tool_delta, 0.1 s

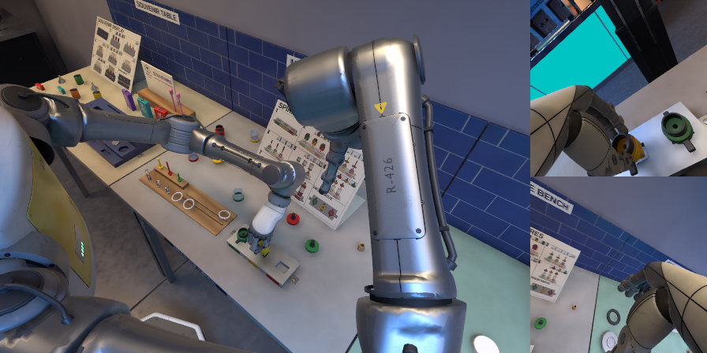R 153 392 391, 0 100 0, 87 0 49, 104, tips 9 -10 133, 25 112 135, 7 113 135, -11 113 131. L -6 809 513, 2 100 -2, 59 1 80, 24, tips 15 -28 134, 25 -68 135, 7 -69 135, -11 -47 60. Base. Camera 892, 0 72 70, 100 -1 0

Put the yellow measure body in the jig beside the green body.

R500500500500500500500t500500500 L499499506500503499485t501473491i498512496m499515493r500500500 B500500500
